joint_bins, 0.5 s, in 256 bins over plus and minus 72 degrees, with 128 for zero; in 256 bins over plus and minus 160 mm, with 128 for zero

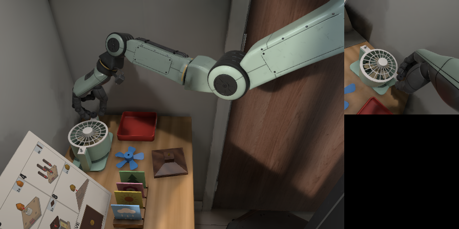R joints 27 40 57 23 -68 -41, 763 -245 863, 0 0 -100, 98 19 0, 27, tips 19 33 149, 30 80 150, 8 79 150, -14 48 80. Torso joints 661. Base. Camera 468 411 1426, 3 -76 -65, -100 -4 0

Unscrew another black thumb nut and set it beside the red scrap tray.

119 119 145 92 134 191 59 128 128 128 128 128 128 128 128 128 128 128 128 128 128 128 128
